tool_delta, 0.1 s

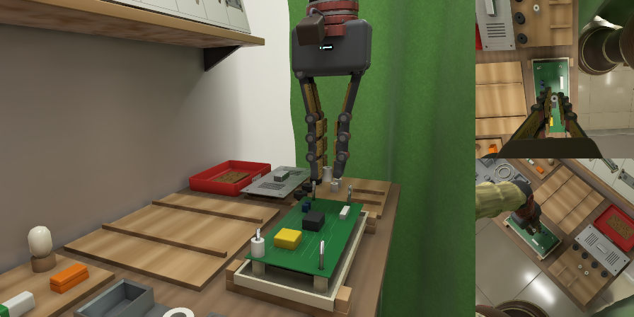R 122 114 453, 1 100 1, 88 -1 -47, 12. Camera 1056, -1 22 97, 100 3 0

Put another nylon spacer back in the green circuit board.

R441512501500499500495
